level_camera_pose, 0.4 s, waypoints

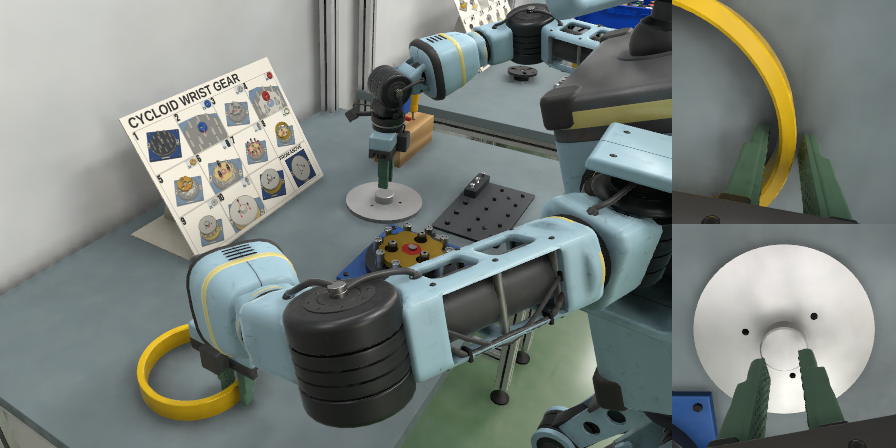R 105 627 1147, 0 100 0, 34 0 94, 24. L -144 672 600, 0 100 0, 84 0 -55, 24. Base. Camera 688, 0 54 84, 100 0 0
R526657537500600500534500594024 L464668400500600500584500445024 B500500500

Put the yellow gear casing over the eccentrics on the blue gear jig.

R526657537500600500533500594024 L464668400500600500584500445000
